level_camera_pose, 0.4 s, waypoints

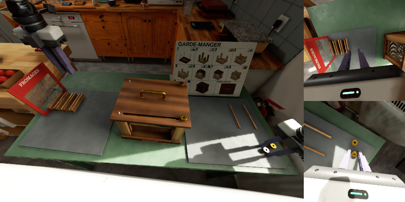R 502 525 129, 0 100 1, 28 1 -96, 30. L -365 307 401, 0 100 0, 99 0 -11, 27. Base. Head 6 53. Camera 545, 0 80 61, 100 0 0
R625631282500600501528501404030 L409577350500600500599500489027 B500500500 E500500

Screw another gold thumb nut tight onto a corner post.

R625631282499600501528501404016 L409577350500600500599500489028 B499500500
